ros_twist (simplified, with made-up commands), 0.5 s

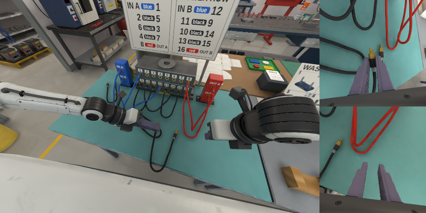R 339 -156 970, 28 4 -96, 15 -99 0, 25. L 363 70 913, 20 -71 -68, -9 -70 71, 15. Base. Head 10 52. Camera 144 13 1362, 61 11 -79, 17 -98 0

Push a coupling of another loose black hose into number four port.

right_twist: {linear: {x: 0.000, y: 0.030, z: -0.006}, angular: {x: 0.02, y: -0.01, z: -0.09}}
right_gripper: {position: 0.025}
left_twist: {linear: {x: 0.000, y: 0.000, z: -0.001}, angular: {x: 0.00, y: 0.00, z: 0.00}}
left_gripper: {position: 0.000}
cmd_vel: {linear: {x: 0.000, y: 0.000}, angular: {z: 0.000}}
head: {pan: 0.00, tilt: 0.00}
